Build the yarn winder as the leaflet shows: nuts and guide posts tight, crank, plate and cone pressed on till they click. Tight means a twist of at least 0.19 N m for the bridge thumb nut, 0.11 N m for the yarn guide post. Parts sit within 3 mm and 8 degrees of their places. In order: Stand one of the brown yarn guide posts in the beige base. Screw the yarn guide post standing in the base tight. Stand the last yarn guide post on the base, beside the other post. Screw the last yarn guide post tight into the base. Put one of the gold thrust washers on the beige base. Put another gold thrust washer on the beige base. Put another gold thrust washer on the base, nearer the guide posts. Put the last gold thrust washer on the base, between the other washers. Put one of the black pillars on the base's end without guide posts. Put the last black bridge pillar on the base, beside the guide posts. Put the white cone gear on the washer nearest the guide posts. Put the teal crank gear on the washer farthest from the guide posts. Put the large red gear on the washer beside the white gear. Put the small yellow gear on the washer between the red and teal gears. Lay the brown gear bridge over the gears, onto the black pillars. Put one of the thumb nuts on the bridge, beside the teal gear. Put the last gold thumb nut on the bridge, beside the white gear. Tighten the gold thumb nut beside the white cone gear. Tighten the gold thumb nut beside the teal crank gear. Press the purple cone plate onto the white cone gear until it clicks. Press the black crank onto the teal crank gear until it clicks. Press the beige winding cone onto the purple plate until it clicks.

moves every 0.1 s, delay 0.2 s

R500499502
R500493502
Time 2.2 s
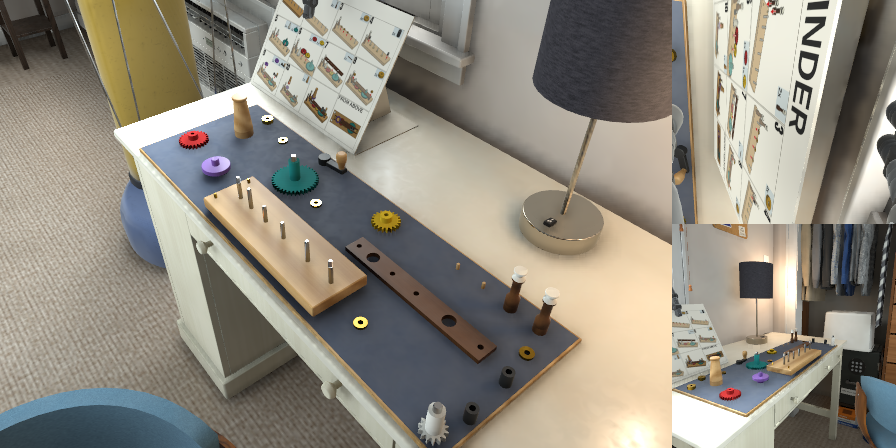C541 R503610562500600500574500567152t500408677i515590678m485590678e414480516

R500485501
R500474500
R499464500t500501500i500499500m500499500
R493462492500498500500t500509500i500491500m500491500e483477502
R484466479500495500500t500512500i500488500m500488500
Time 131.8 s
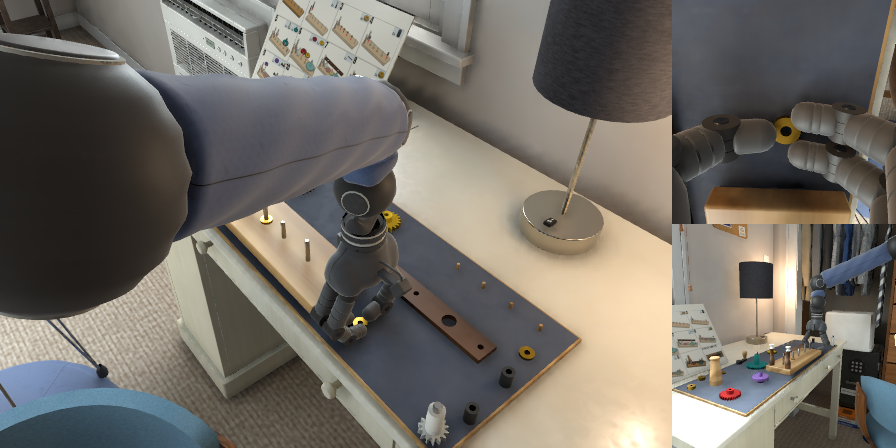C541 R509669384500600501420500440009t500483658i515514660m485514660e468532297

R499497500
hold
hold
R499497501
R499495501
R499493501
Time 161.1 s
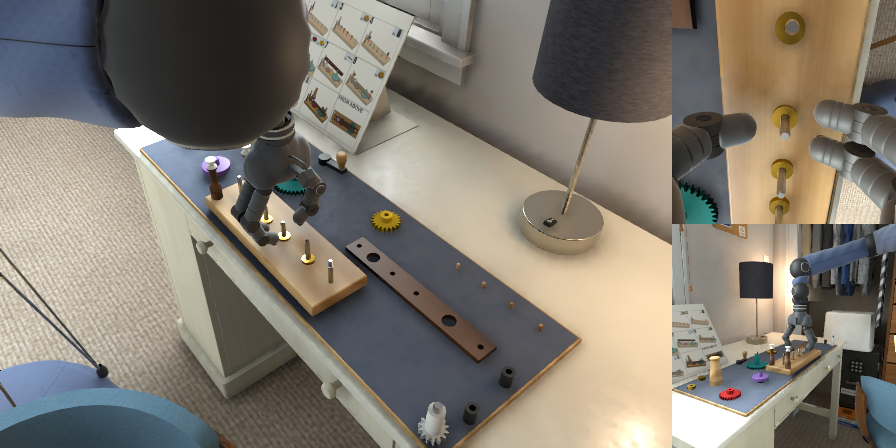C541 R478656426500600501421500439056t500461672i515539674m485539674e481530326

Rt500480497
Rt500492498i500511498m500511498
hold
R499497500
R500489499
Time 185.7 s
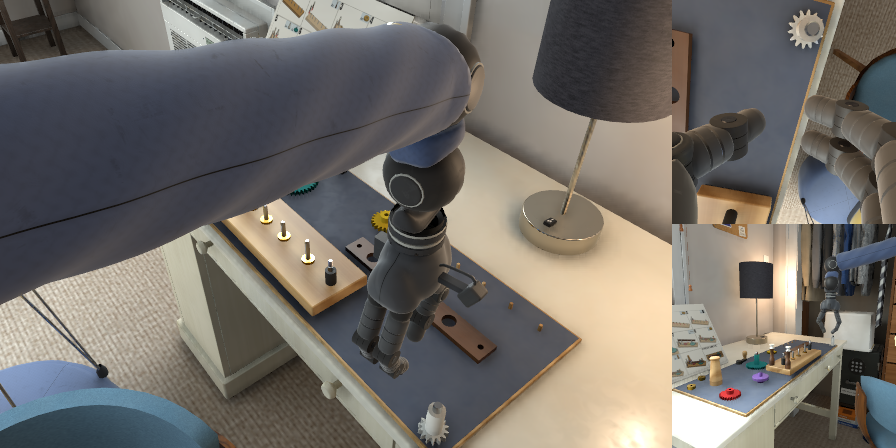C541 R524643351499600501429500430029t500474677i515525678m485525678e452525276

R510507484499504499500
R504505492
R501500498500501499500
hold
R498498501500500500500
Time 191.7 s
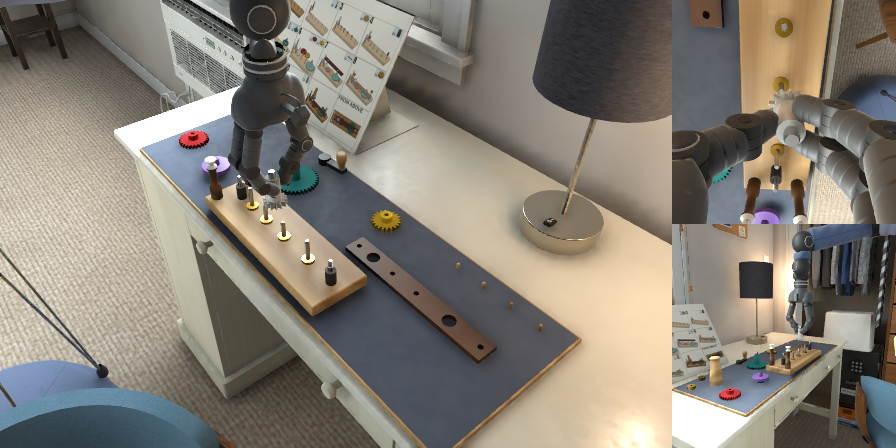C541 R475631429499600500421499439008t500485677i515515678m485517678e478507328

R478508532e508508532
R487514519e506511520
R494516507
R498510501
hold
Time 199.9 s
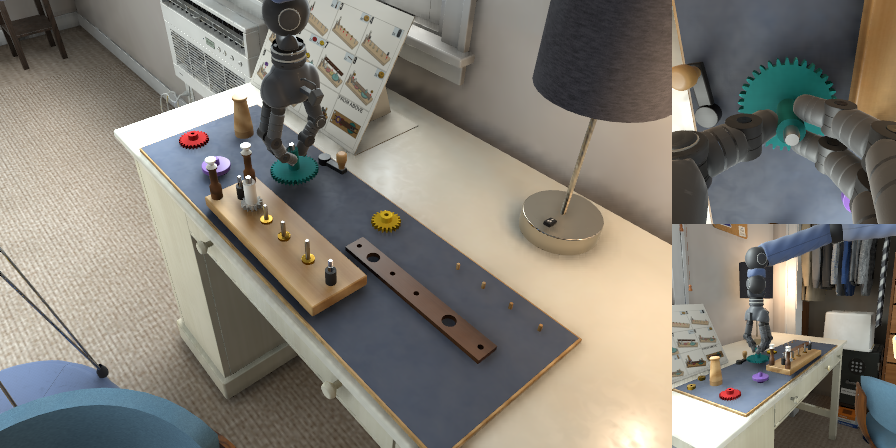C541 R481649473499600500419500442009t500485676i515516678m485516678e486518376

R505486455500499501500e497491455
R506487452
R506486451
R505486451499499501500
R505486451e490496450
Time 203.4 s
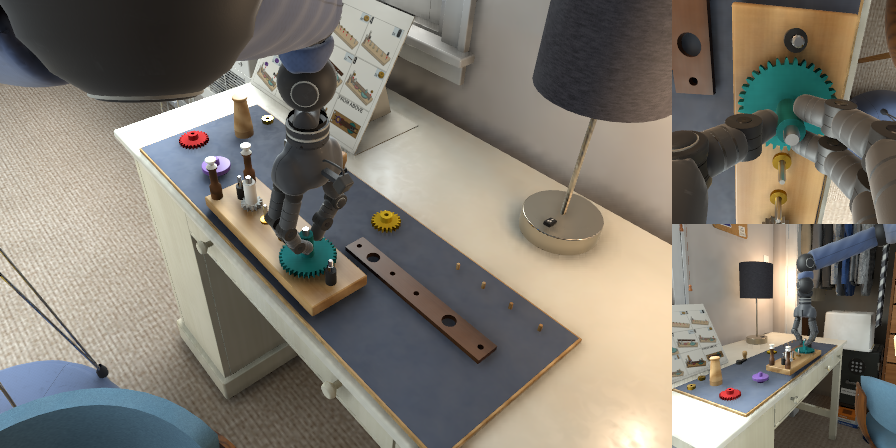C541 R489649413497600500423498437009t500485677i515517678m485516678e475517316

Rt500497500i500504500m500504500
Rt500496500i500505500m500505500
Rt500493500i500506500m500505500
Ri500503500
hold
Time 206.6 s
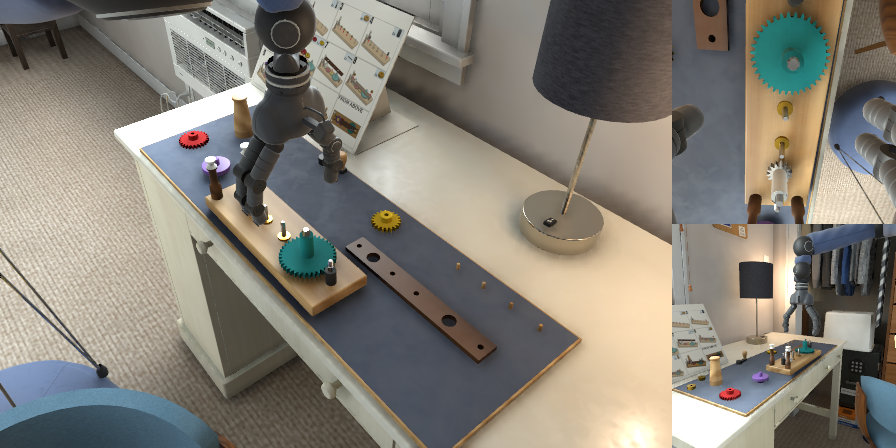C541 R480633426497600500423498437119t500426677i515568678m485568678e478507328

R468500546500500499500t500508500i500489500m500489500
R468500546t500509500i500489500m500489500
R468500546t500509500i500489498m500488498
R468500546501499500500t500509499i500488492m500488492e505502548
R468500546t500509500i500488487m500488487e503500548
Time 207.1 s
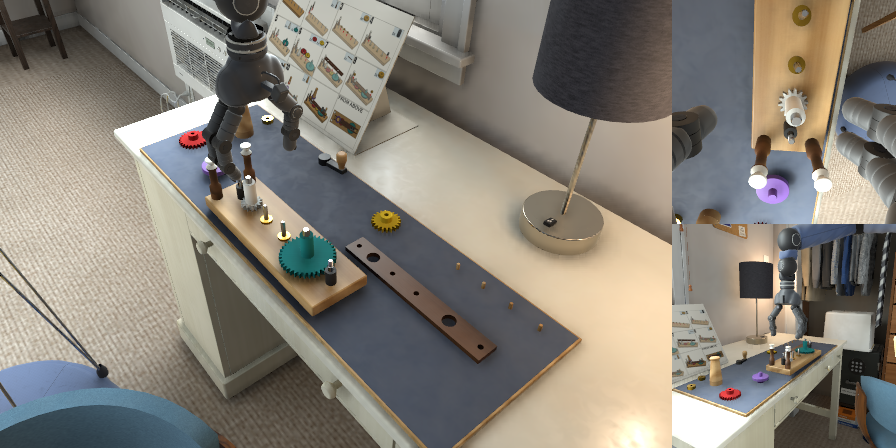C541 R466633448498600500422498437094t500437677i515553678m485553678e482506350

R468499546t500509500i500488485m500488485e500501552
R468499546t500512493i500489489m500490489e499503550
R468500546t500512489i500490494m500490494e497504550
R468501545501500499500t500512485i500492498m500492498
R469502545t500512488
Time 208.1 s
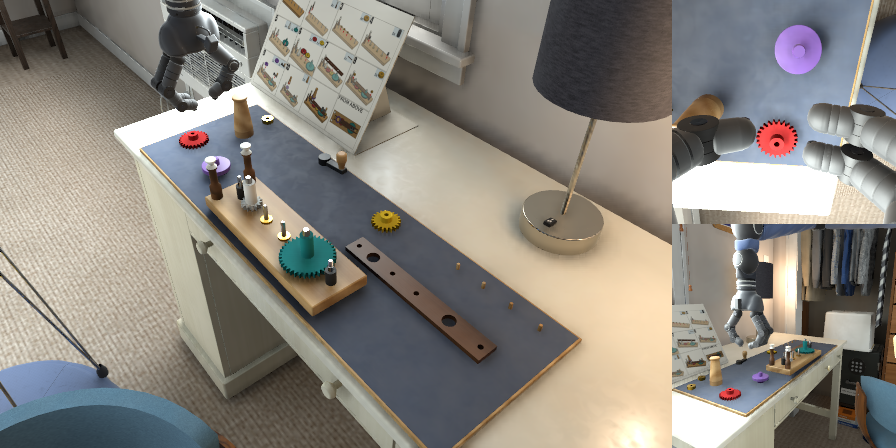C541 R431637500499600500423499436033t500470659i515525660m485525660e477510415

R485531522
R491529511
R495523505
R497512502
R499503500
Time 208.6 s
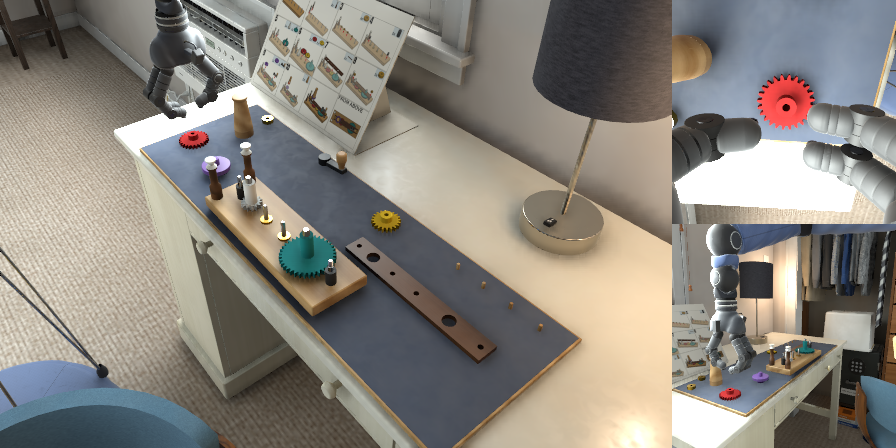C541 R423652512500600499423499436029t500473659i515525660m485525660e473523429

hold
hold
R499509500e501505500
R498518500
R498522501
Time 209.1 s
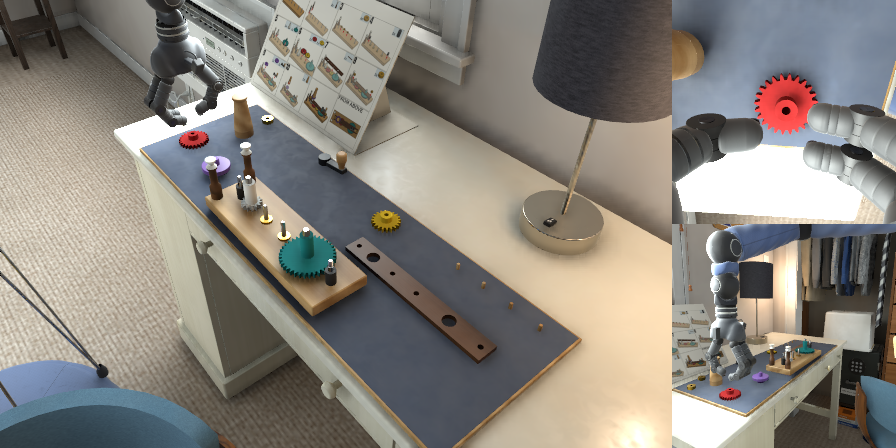C541 R422655512500600500423500436029t500474659i515525660m485525660e473524429

R498520501
R499515500
R499510500
R499505500
R498503500
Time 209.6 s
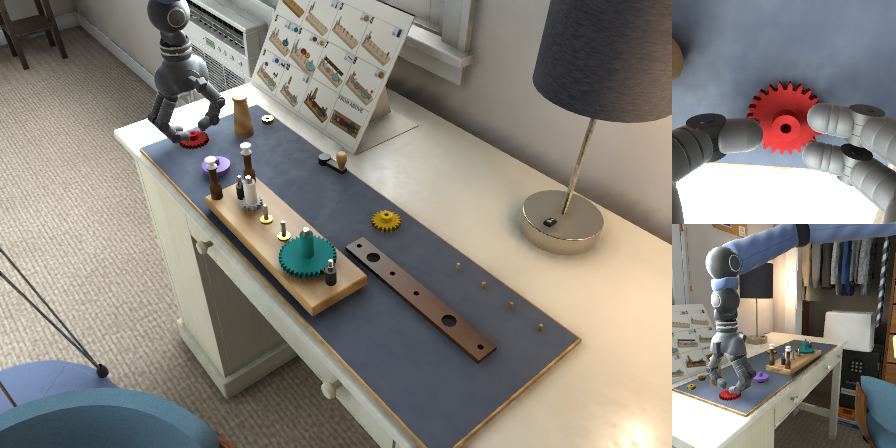C541 R422665512500600500423500436029t500474659i515525660m485525660e473530431

hold
hold
Rt500504500i500496500m500496500
Ri500495500
Rt500504500i500495500m500495500
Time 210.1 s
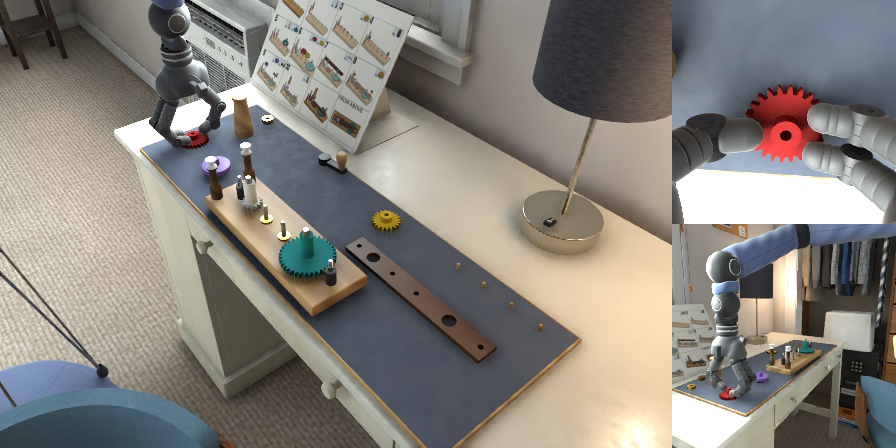C541 R422667512500600500423500436029t500474659i515525660m485525660e473532431

Rt500503500i500495500m500495500
Rt500503500i500495500m500495500
Rt500503500i500495500m500495500
Rt500503500i500495500m500495500
Rt500504500i500495500m500495500
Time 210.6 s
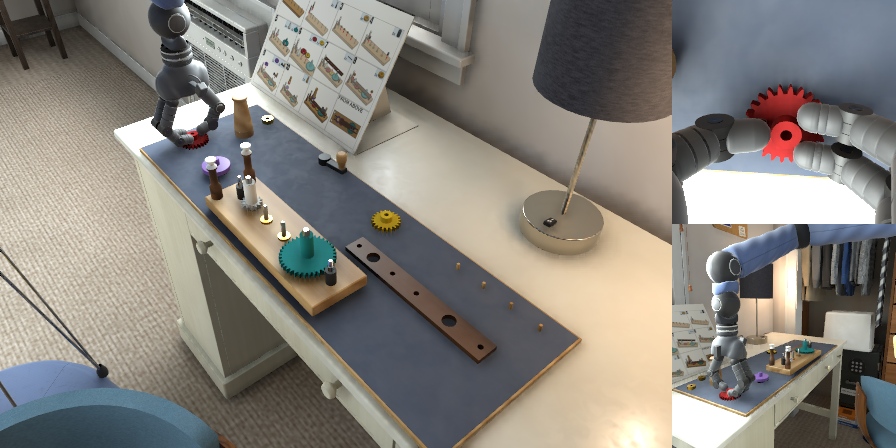C541 R422667512500600500423500436016t500479659i515517660m485517660e473532431

Rt500501498i500500499m500500499
Rt500503497i500499498m500498498
Rt500505496i500497497m500497497
Rt500504498i500497498
R499498501t500505498i500496499m500495498
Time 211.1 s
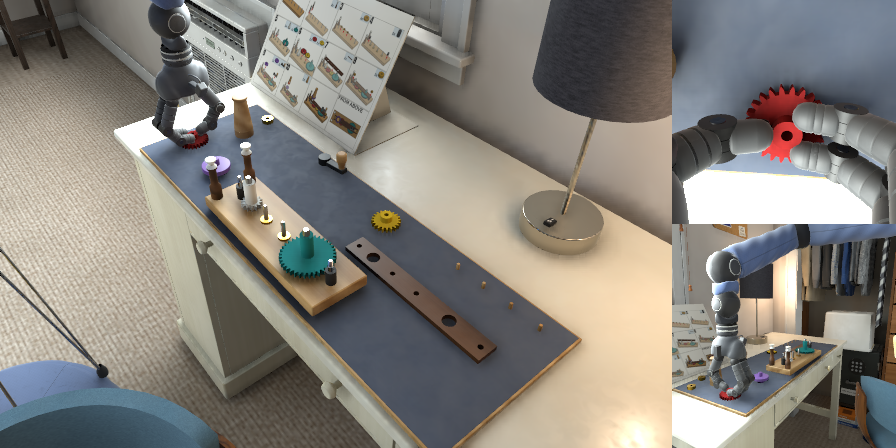C541 R422667512500600500423500436011t500481657i515515659m485515659e473532431

hold
R499498500
R499497500i500496499
R499496500m500495498
R499494500
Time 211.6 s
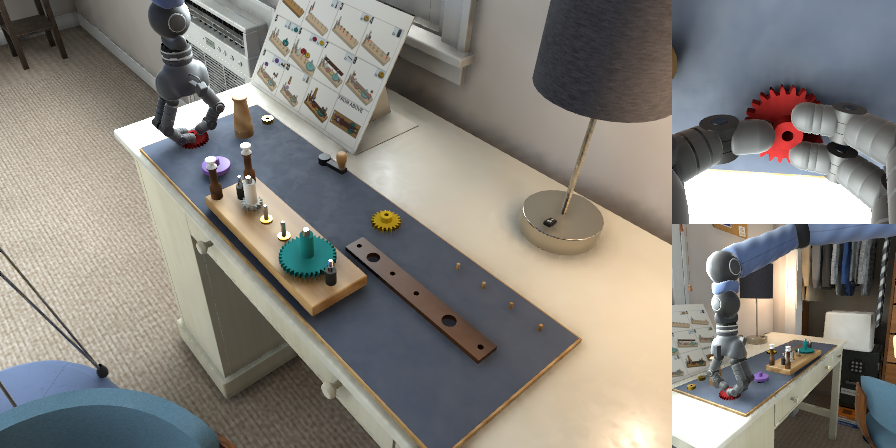C541 R422666512500600500423500436010t500482657i515514659m485515659e473532431

R499491500
R499486501
R499484501
R499489500
hold
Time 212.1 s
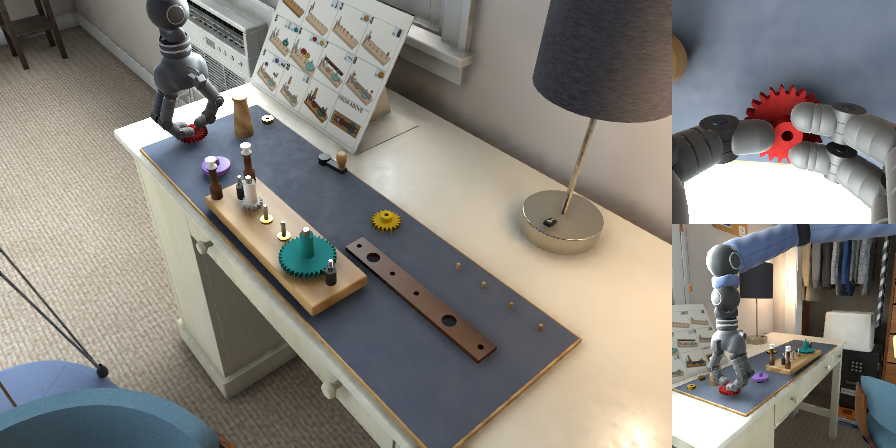C541 R422661512500600500423500436010t500482657i515514660m485515659e473528430

hold
hold
R499488499t500505499i500495498m500494498e500491498
R501477496e502482492
R507467489
R512465480
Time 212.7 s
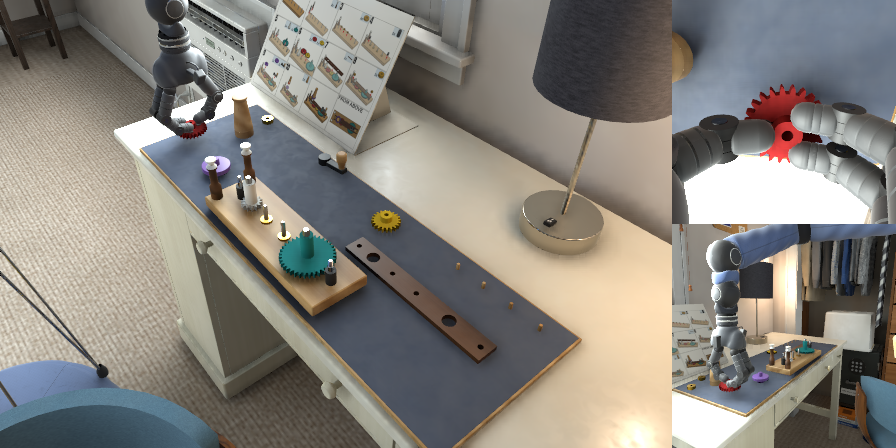C541 R422659512500600500423500436010t500482658i515514660m485515660e473526429

R519467471
R522472464499500501500
R525478461e513483452
R526483458499500501500e512486449
R526487457e510490449
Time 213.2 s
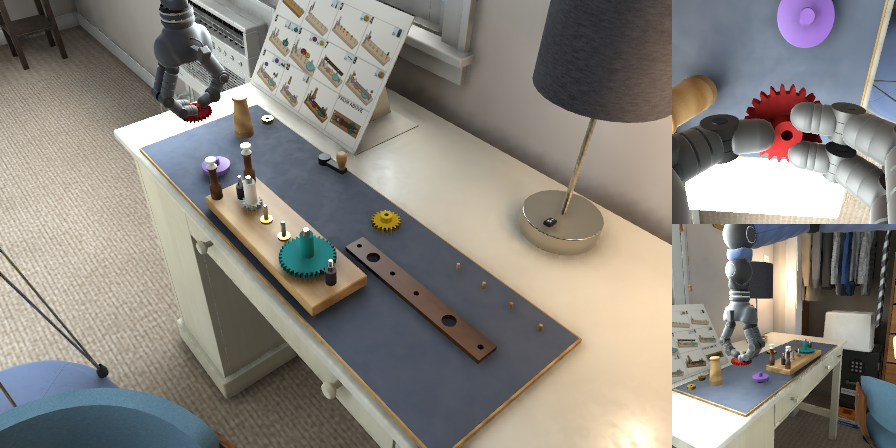C541 R432641497500600501423500436010t500482658i515514660m485514660e479512407

R526491456498500501500e509494449
R527493456e507496449
R527494456498501501500e505497449
R527494456e503497447
R528493456e501497447
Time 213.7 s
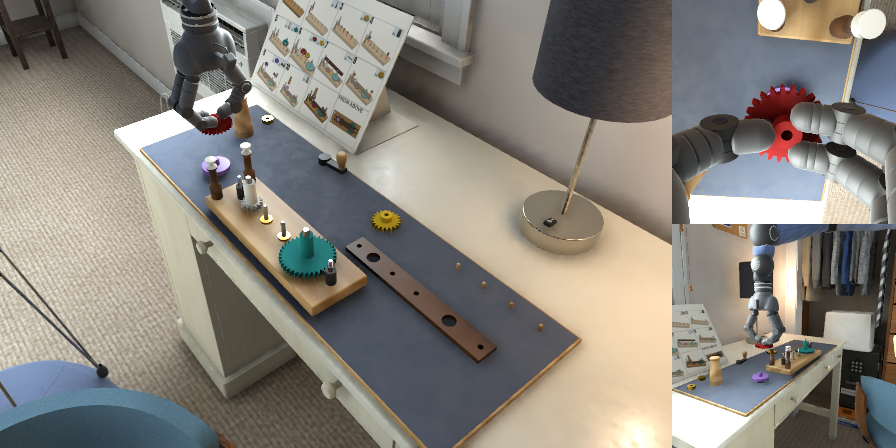C541 R445636476498600500423498436010t500482658i515514660m485514660e483508385

R528495457499500501500e499499448
R527499457e497501451
R526506457
R525512460499500500500
R519521469
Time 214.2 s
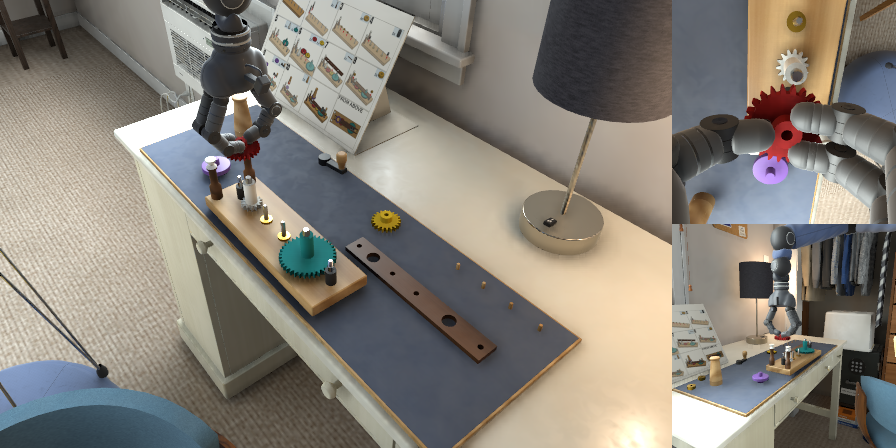C541 R462635450496600499423496437010t500482658i515514660m485514660e483507351

R511526480
R504524491e502514496
R501518497
R498509500
R498503500
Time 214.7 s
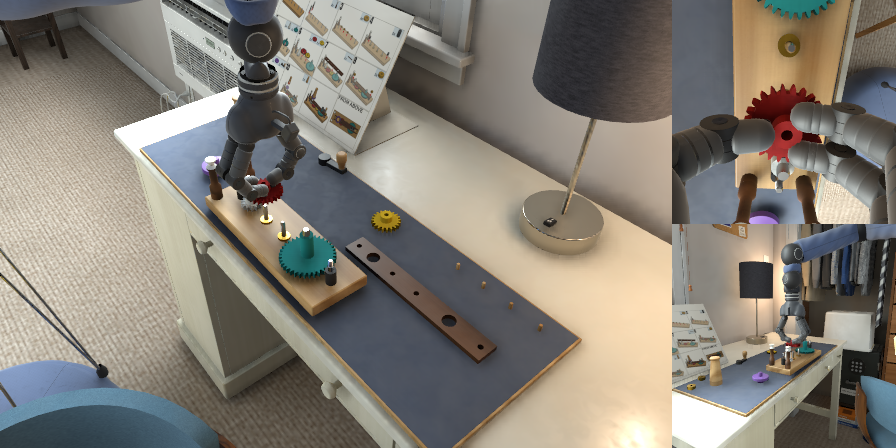C541 R470647437495600498423495437010t500482658i515514660m485514660e483514343

hold
R499498500
hold
hold
R498501500500499500500
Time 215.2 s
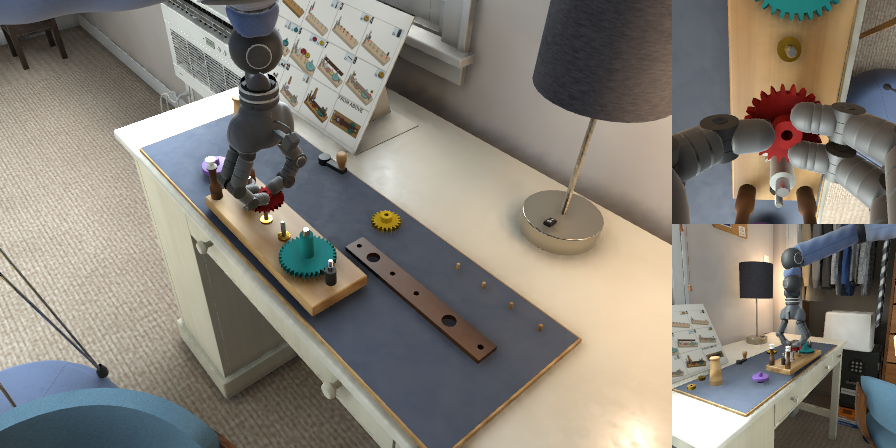C541 R470648437496600498422496437010t500482658i515514660m485514660e483515343

R497504500500498500500
R498505500
R499504501
R498505501
R498505500
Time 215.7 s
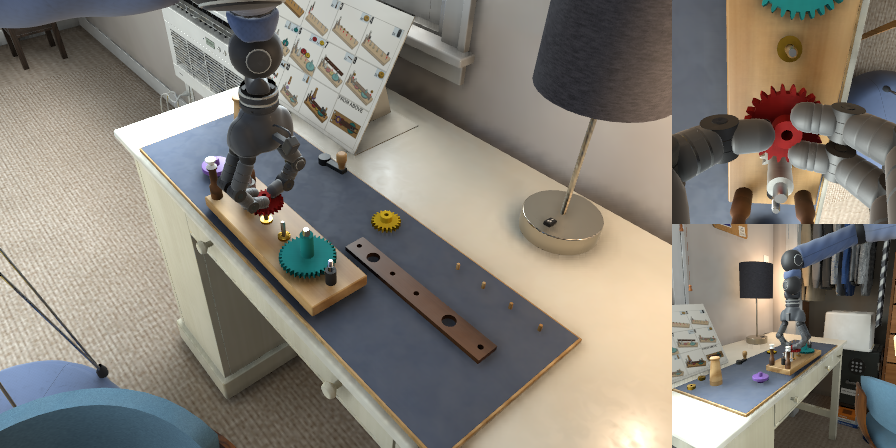C541 R470650437496600498424495436010t500482658i515514660m485514660e483516343

R499503500
hold
hold
Rt500504499m500495497
R499500500m500494496
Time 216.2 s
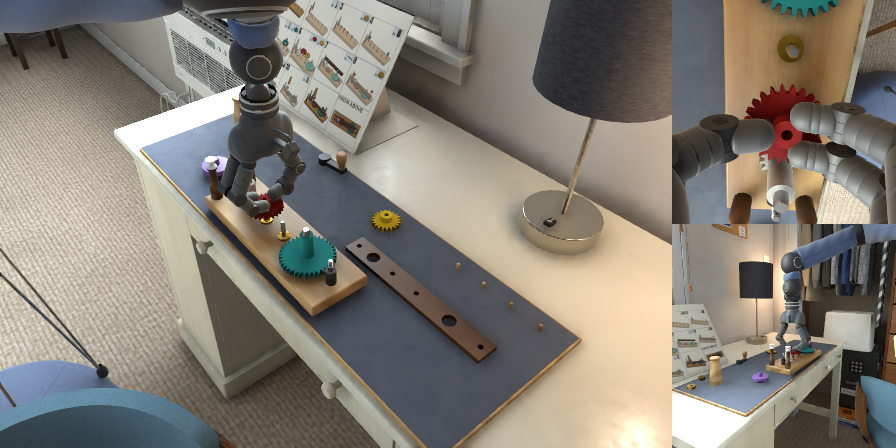C541 R469653437496600498424495436010t500482658i515514660m485514660e484518344

R499503500
R499507500t500505498
R499509500
R499509500
R499506500
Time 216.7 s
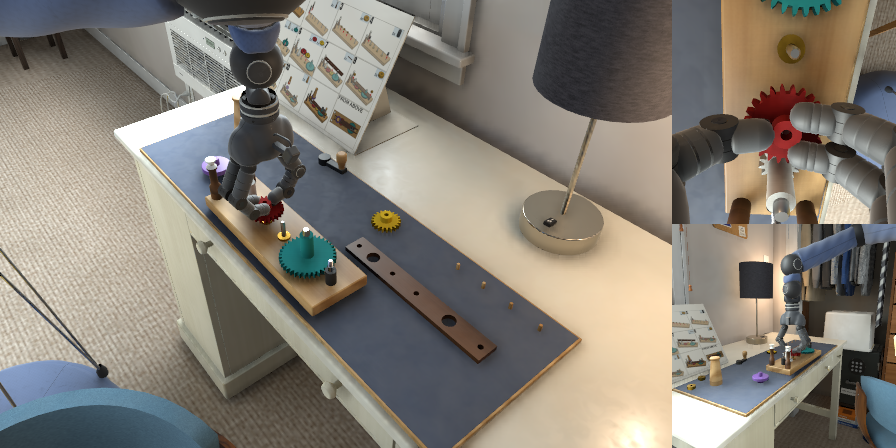C541 R469655437496600498424495436010t500482659i515513660m485514660e484519344

R499504500
hold
hold
hold
R499499499
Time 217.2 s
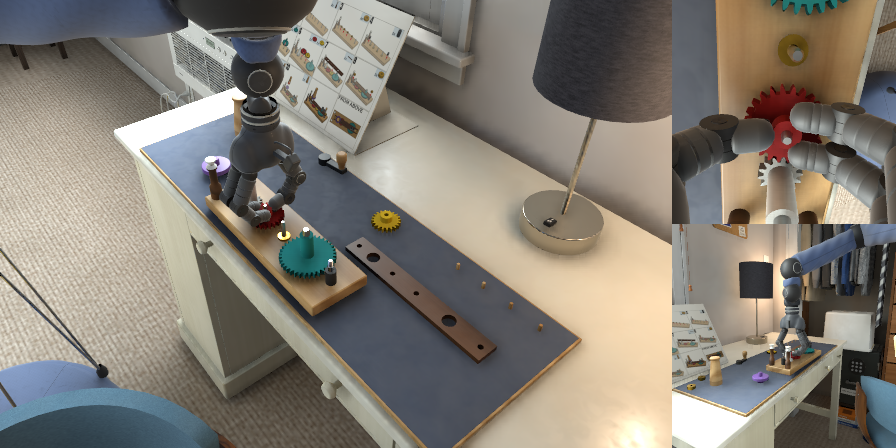C541 R469658437496600498424495436010t500482659i515513660m485514660e484522345

R499500499t500504498i500497498m500496497
Rt500501499i500499499m500498499
Rt500499500i500501500m500501500
Rt500498500i500502500m500502500
Rt500497500i500504500m500504500
Rt500496500i500505500m500504500
Rt500494500i500508500m500507500
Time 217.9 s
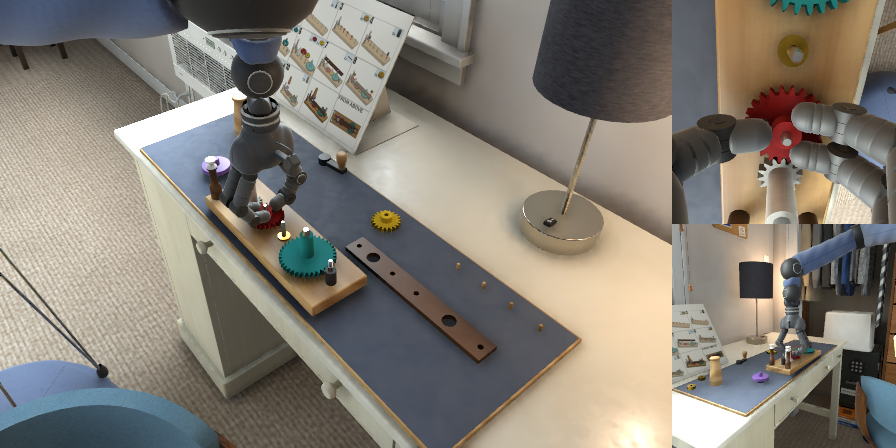C541 R469658437496600498424495436014t500479659i515515660m485516660e484522345

Rt500497500
Rt500499500
Rm500501500
hold
hold
hold
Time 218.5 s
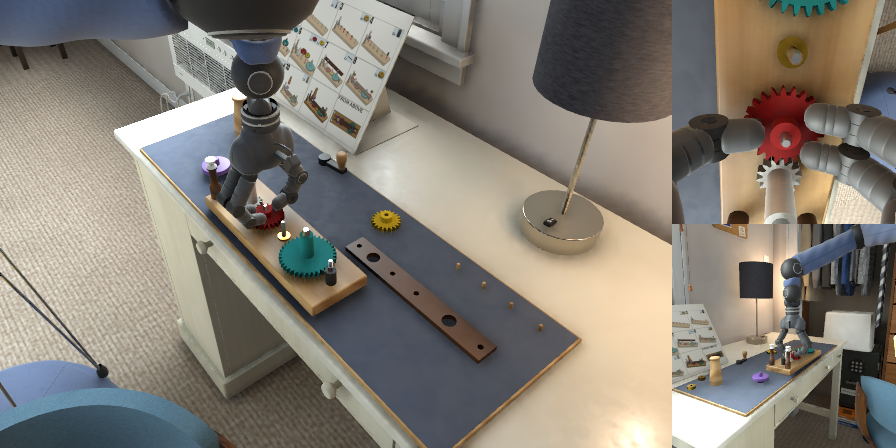C541 R469658437496600498424495436026t500475659i515523660m485523660e484522345

R499490501
R502482502t500498500i500502500m500502500e498488499
R514480503
R528483504500501499500
R541491505
R548499506500501499500
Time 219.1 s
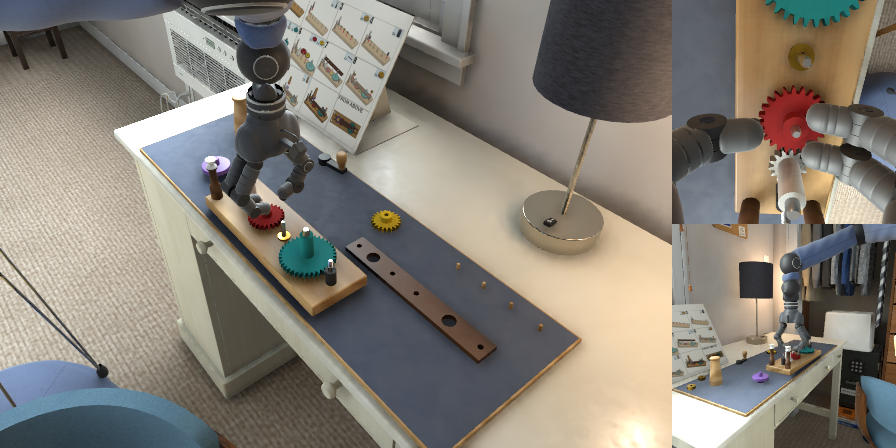C541 R474652438496600498424496436029t500474659i515525660m485525660e484517344

R551503506501502499500e501502506
R550503506501502498500
R550503506501502497500
R549503506501502497500
R545503505
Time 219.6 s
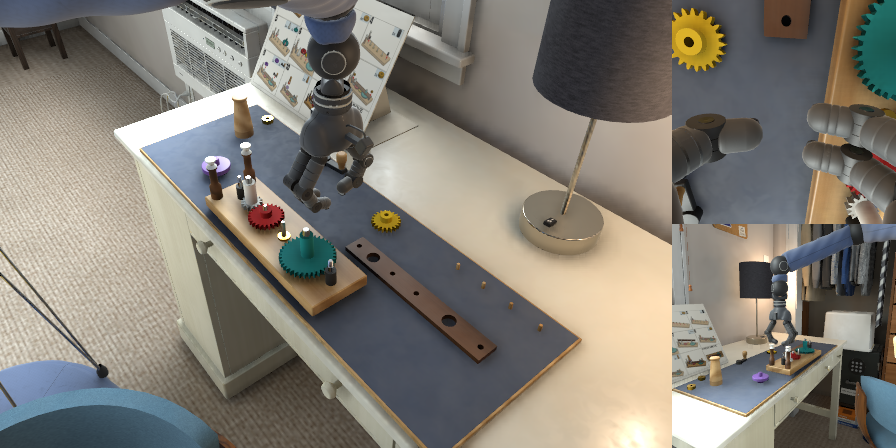C541 R503653441498600499421498438029t500473659i515525660m485525660e484518347

R539502504501501498500
R530501503e502504510
R522500502e502503510
R511499502e501502506
hold
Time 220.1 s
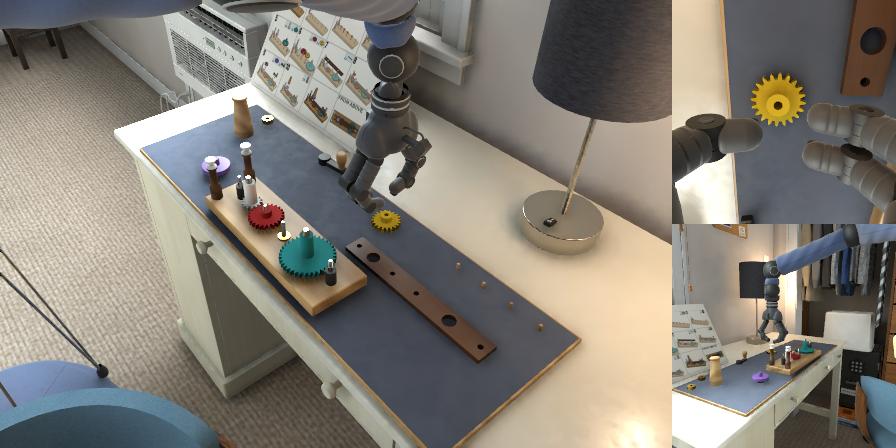C541 R522655443499600500420499440029t500473659i515525660m485525660e485520352

R499499500
hold
R498500500
R497508500
R496516500
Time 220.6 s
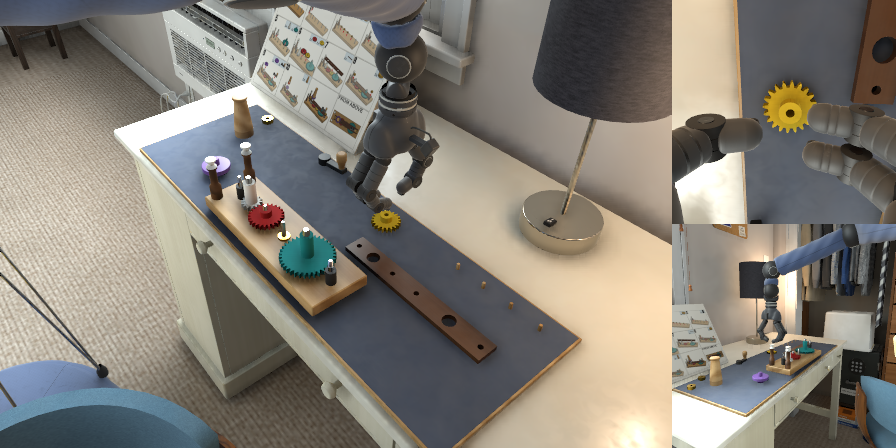C541 R524655443500600500420500440029t500473659i515525660m485525660e485520353

R496520500
R497519500
R498514500
R499509500
R499504500
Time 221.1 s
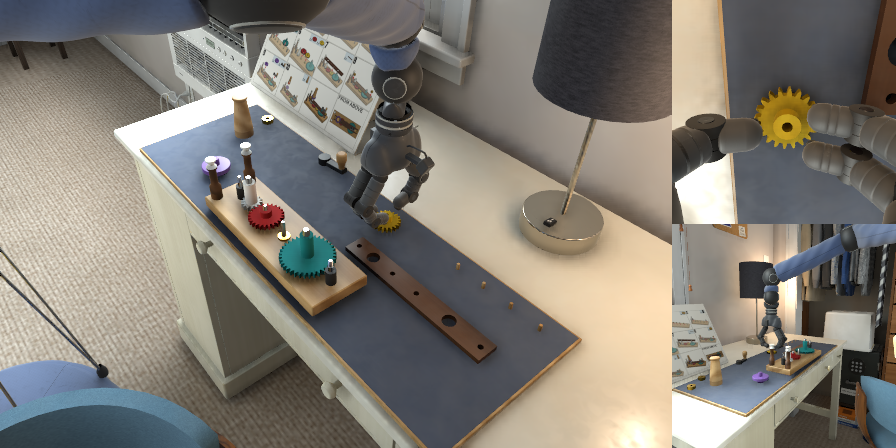C541 R523664443499600500420500440029t500473659i515525660m485525660e486525354

R498502500
hold
hold
Rt500505500i500496500m500496500
Rt500506500i500495500m500495500
Rm500495500
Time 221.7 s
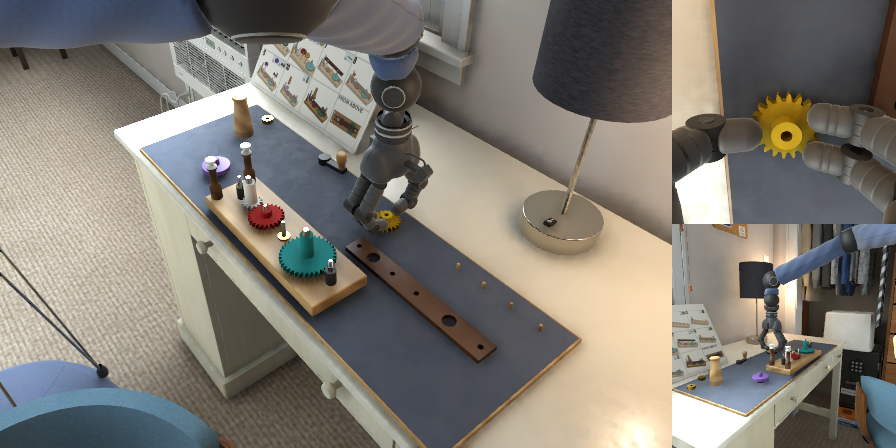C541 R523667443500600500420500440029t500473659i515525660m485525660e486527355

Rt500503500i500495500m500495500
Rt500502500i500495500m500495500
Rt500503500i500495500m500495500
Rt500503500i500495500m500495500
Rt500504500i500495500m500496500
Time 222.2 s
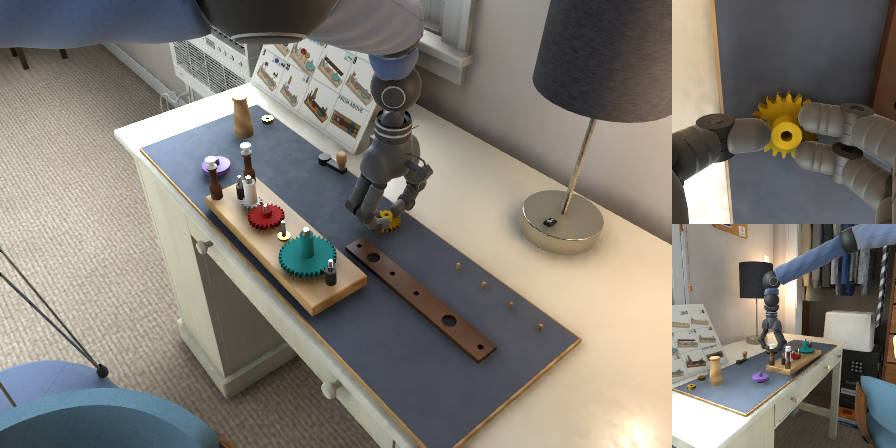C541 R523667443500600500420500440016t500480659i515518660m485518660e486527355

Rt500500499i500500499m500499500
Rt500502498i500499499m500499499
Rt500503497i500498498m500498498
Ri500498499
R499497501t500504498i500496499m500496498
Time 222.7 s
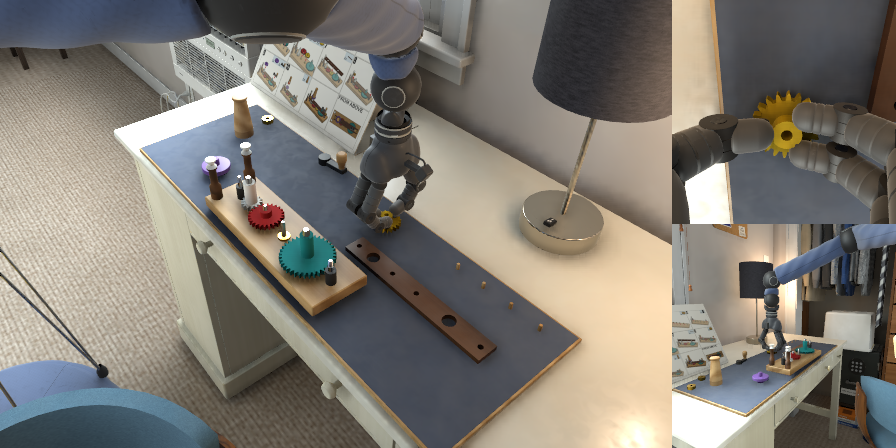C541 R523667443500600500420500440011t500481659i515515660m485515660e486527355

hold
hold
R499497500t500503499i500497499
R499496500
R499493500
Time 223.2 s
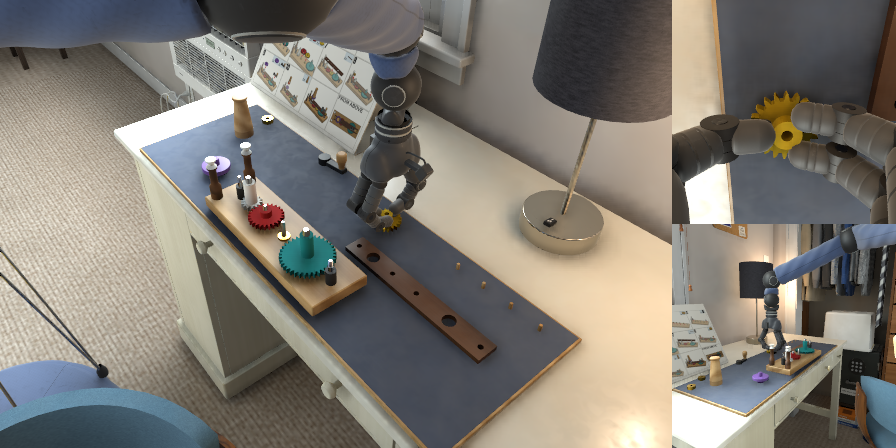C541 R523666443500600500420500440010t500482658i515514660m485514660e486527355

R498490500
R498486500
R499484501
R499489501
R499495501
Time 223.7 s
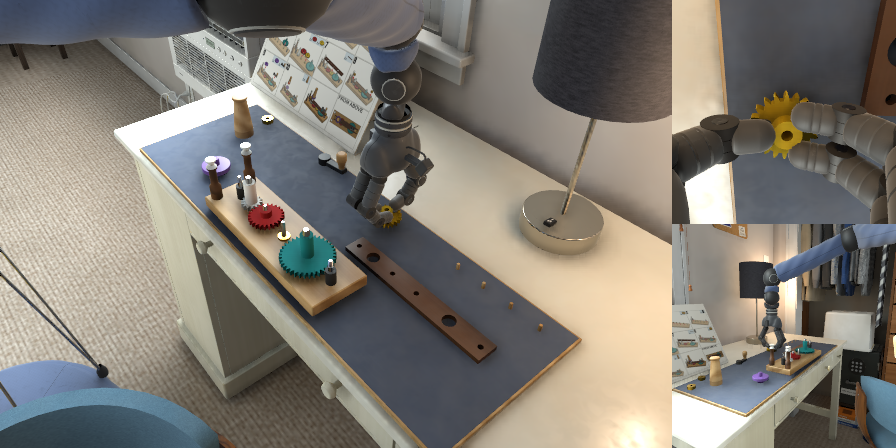C541 R523663442500600500420500440010t500482658i515514660m485514660e486525354

hold
hold
R488494496500501500500e499496495
R476490491
R465485488499501500500
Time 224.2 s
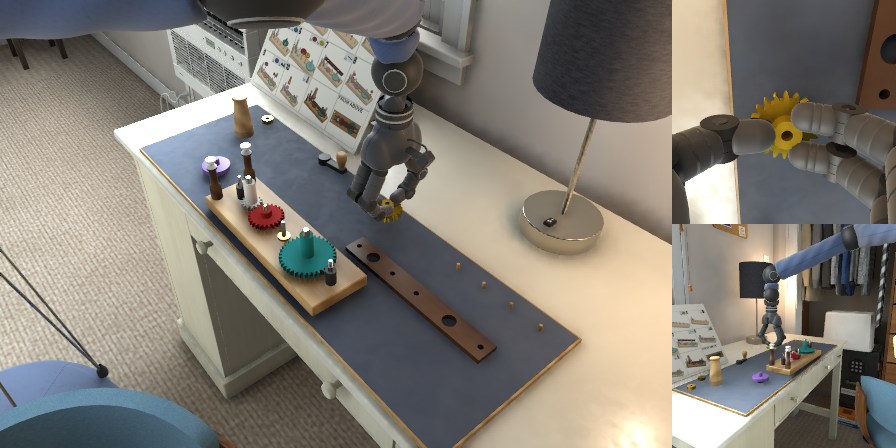C541 R523660443500600500420500440010t500482658i515514660m485514660e485522352

R458483486498502501500
R453482484498502502500i500496498m500496498
R451481483498502503500t500504499m500495498e495491480
R450481483498502503500i500495497e494488482
R450481483497502502500
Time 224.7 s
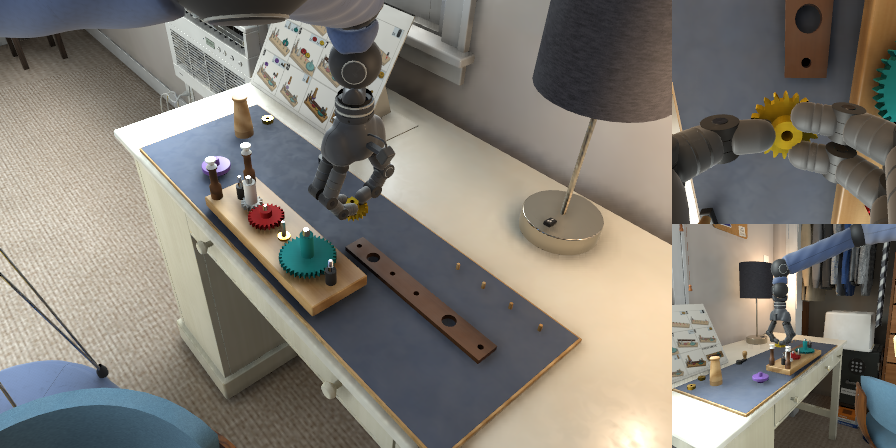C541 R502652435499600499418498442009t500482658i515514660m485514660e483517340

R454484484t500505498m500495497
R462489487498501502500
R475501491
R488510495
R495509499t500503499i500496498
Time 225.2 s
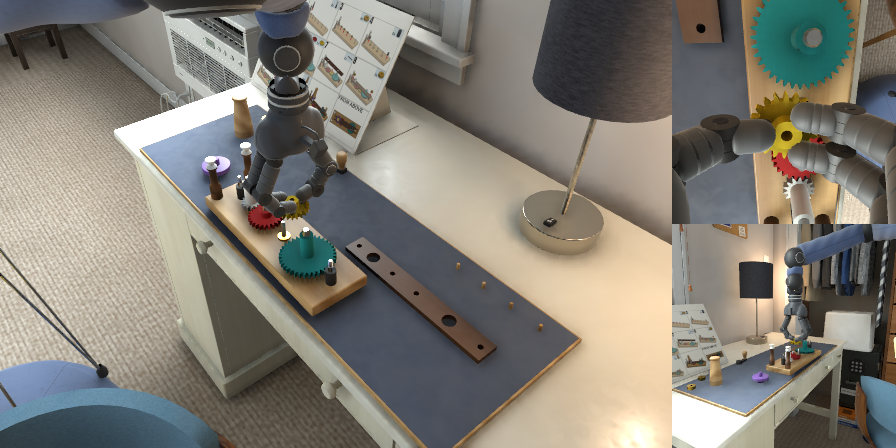C541 R479645427497600496417495445009t500482658i515514660m485514660e481514333

Ri500497498m500496498
hold
hold
hold
R499501501500501500500
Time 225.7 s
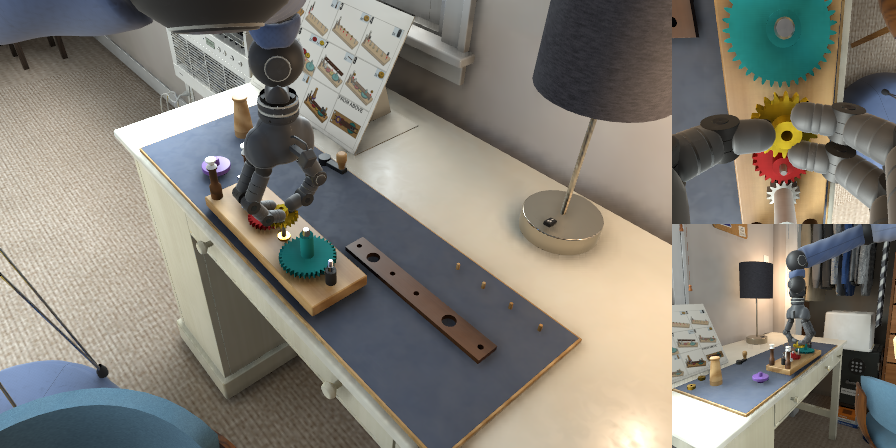C541 R478648426496600495417494445009t500482658i515514660m485514660e481516333

R499504501500502500500
R499505501
R499505500
R499505500
R499505500
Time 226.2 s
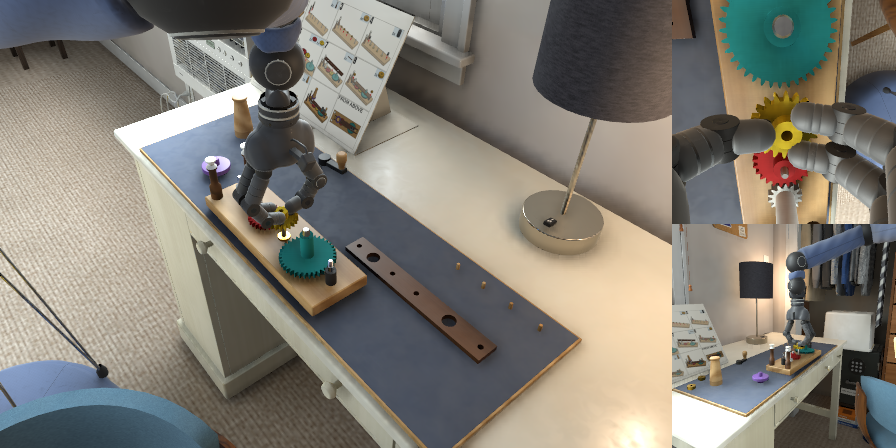C541 R478650426496600495416494446009t500482658i515514660m485514660e481517334

R499503500
Ri500496498
Rm500495497
hold
R499499500t500504499i500495497
R499503500e501501501
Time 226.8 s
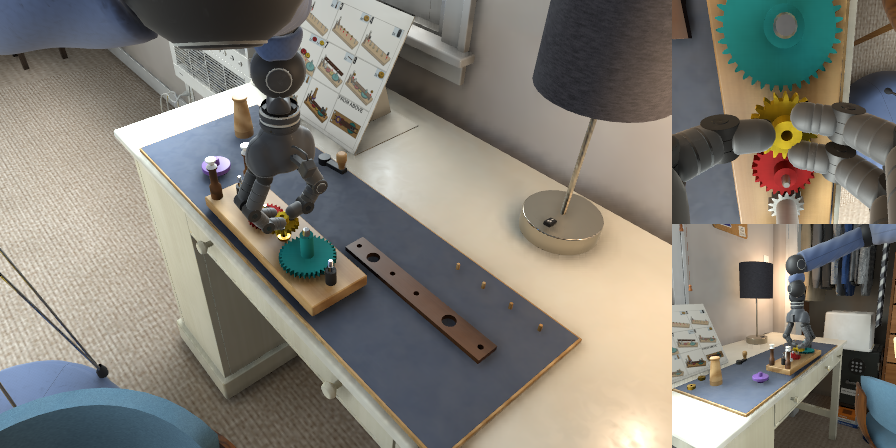C541 R478653426496600495416494446009t500482658i515514660m485514660e481519334

R499507500
R499509501
R499510500
R499506500
R499503500
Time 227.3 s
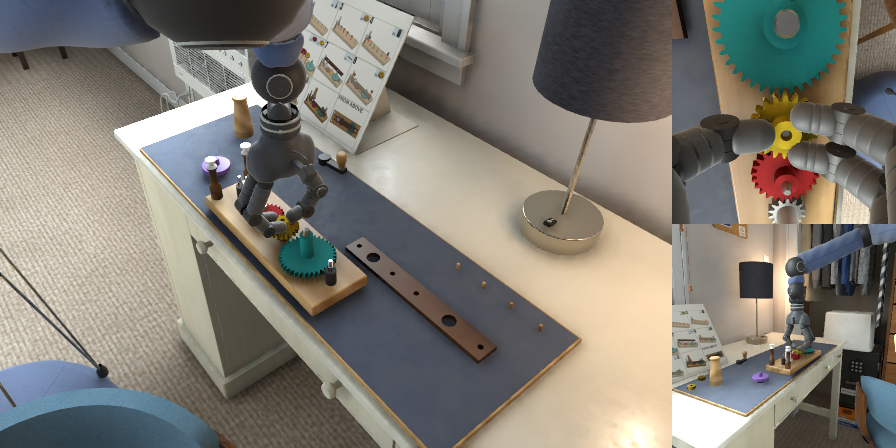C541 R478656426496600495416494446009t500482658i515514659m485514660e482520335

hold
hold
hold
R499500500
Rt500503499i500497498m500496498
Rt500501499i500499499m500499499
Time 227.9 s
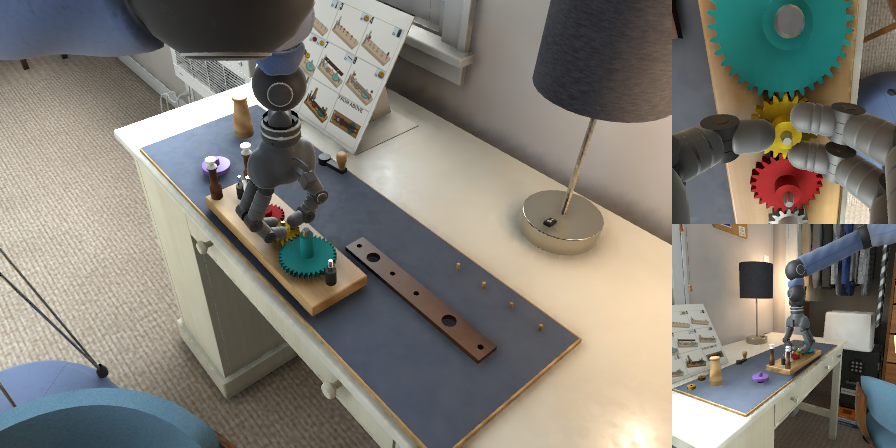C541 R478658426496600495416494446009t500482658i515514659m485514660e482521335

Rt500499500i500501500m500501500
Rt500498500i500502500m500502500
Rt500496500i500503500m500503500
Rt500495500i500505500m500505500
Rt500494500i500507500m500508500
